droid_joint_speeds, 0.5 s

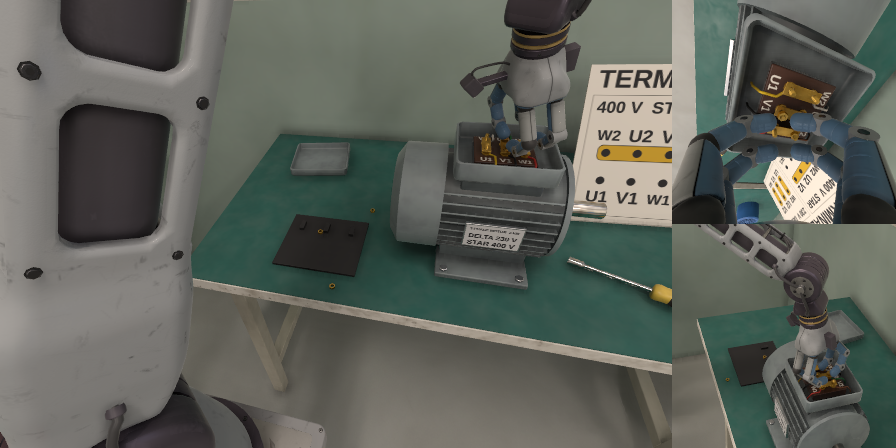R joints 35 22 97 0 47 -56, 812 -344 239, 21 -14 -97, 92 38 14, 13, tips 19 -15 131, 18 14 131, -18 15 130, -18 -14 130. Torso joints 305. Base. Camera 275 -214 535, 70 23 -68, 25 -96 -7

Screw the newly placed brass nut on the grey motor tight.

[0.15, 0.00, 0.06, 0.64, -0.04, -1.74, 0.90, 0.000, 0.000, 0.000, 0.000, 0.000, 0.000, 0.000, 0.000, 0.000, 0.000, 0.000, 0.000, 0.000, 0.000, 0.000, 0.000]
